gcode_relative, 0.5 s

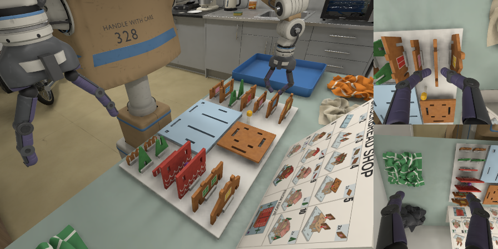R 333 -372 325, 0 0 -100, 0 100 0, 126, tips 0 -74 146, 0 74 147. L 467 328 116, 0 0 -100, 100 0 0, 19, tips 0 18 145, 0 -17 146. Base. Camera 654 -454 528, -52 60 -61, 78 62 -7

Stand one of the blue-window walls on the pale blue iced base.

T2 G91 G1 X0.2 Y1.3 Z-26.2 A0.0 B0.0 C0.0 S18.8
T2 M100 (thumb) 0.0 0.5 0.2
T2 M100 (index) 0.0 -0.6 0.1
